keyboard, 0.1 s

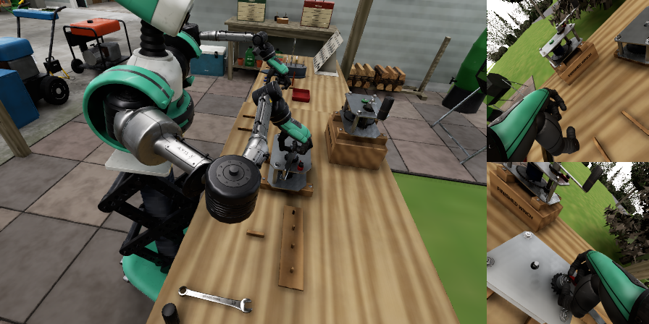R 183 457 630, 0 100 0, 100 0 -9, 9, tips 19 31 105, 17 65 109, 6 44 71, -10 42 64, -22 40 57. L 176 424 1076, 0 100 0, -93 0 36, 21, tips 17 -22 107, 17 -72 108, 6 -44 74, -10 -40 66, -22 -39 59. Base. Camera 1447, 3 62 78, 100 -5 0

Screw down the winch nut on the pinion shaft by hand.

R> index -1 0 0 L> x1
